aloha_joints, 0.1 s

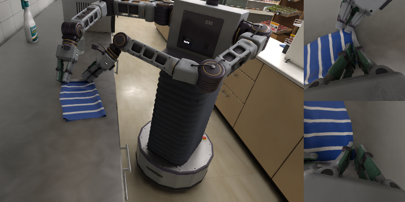R joints 81 79 -90 104 -88 42 -8, 639 -385 881, 55 33 -77, 50 -86 -1, 15. L joints 68 -8 -81 80 -144 67 48, 551 -321 885, 52 -44 -73, -65 -76 0, 6. Torso joints 265. Camera 1114 354 1346, -73 -41 -55, -56 82 13
[1.195, -0.135, -1.414, 1.399, -2.520, 1.167, 0.845, 0.05, 1.414, 1.380, -1.579, 1.810, -1.544, 0.726, -0.139, 0.14, 0.265]

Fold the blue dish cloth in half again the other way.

[1.195, -0.135, -1.414, 1.399, -2.520, 1.167, 0.845, 0.06, 1.407, 1.382, -1.584, 1.827, -1.563, 0.716, -0.118, 0.06, 0.265]
